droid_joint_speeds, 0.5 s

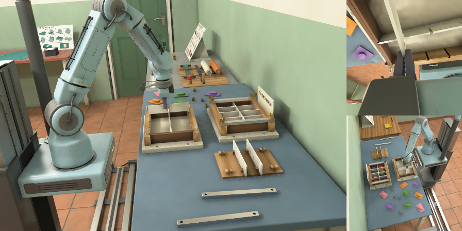R joints -27 28 11 117 -20 42 34, 414 258 101, 0 0 -100, 1 -100 0, 3. Torso joints 531. Base. Camera 409 -1046 603, 3 92 -39, 100 -6 -7

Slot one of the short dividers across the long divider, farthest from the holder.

[-0.01, 0.02, -0.01, 0.03, 0.01, -0.09, 0.04, 1.00, 0.000, 0.000, 0.000, 0.000]
